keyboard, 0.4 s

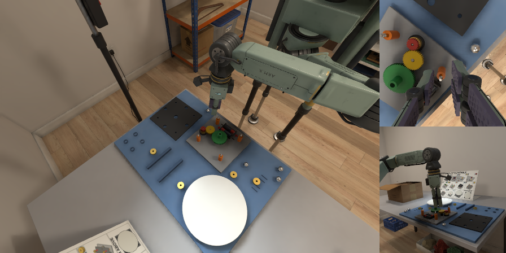R 72 545 416, -5 100 -4, 14 5 99, 23. Base. Camera 666, -4 85 52, 100 4 0

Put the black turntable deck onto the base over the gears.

> a91 r4 w41 k8 q19 j13
